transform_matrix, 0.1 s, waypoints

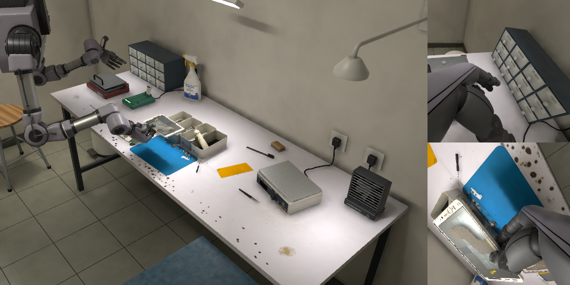R 524 -251 157, 72 70 0, 9 -10 -99, 0, tips 16 39 124, 21 53 126, 5 53 125, -11 50 121, -28 49 109. L 424 399 223, 83 -7 -55, 15 -93 34, 96, tips 15 12 123, 26 -105 124, 5 -106 125, -16 -106 122, -40 -102 103. Base. Camera 392 -1927 1156, 20 82 -54, 97 -23 2
right matrix: 0.690 0.090 0.719 0.524 -0.712 -0.099 0.695 -0.251 0.134 -0.991 -0.004 0.157; gripper: 0.000; thumb: 0.016 0.039 0.124; index: 0.021 0.053 0.126; middle: 0.005 0.053 0.125; ring: -0.011 0.050 0.121; little: -0.028 0.049 0.109
left matrix: 0.532 0.152 0.833 0.424 0.370 -0.927 -0.067 0.399 0.762 0.344 -0.549 0.223; gripper: 0.096; thumb: 0.015 0.012 0.123; index: 0.026 -0.105 0.124; middle: 0.005 -0.106 0.125; ring: -0.016 -0.106 0.122; little: -0.040 -0.102 0.103
base: 0.000 0.000 0.000

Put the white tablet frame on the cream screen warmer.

right matrix: 0.690 0.093 0.718 0.525 -0.711 -0.100 0.696 -0.253 0.136 -0.991 -0.003 0.158; thumb: 0.019 0.067 0.110; index: 0.019 0.034 0.117; middle: 0.005 0.049 0.123; ring: -0.011 0.046 0.119; little: -0.029 0.048 0.109
left matrix: 0.540 0.158 0.827 0.425 0.372 -0.926 -0.066 0.397 0.755 0.343 -0.558 0.223
base: 0.020 -0.047 0.019
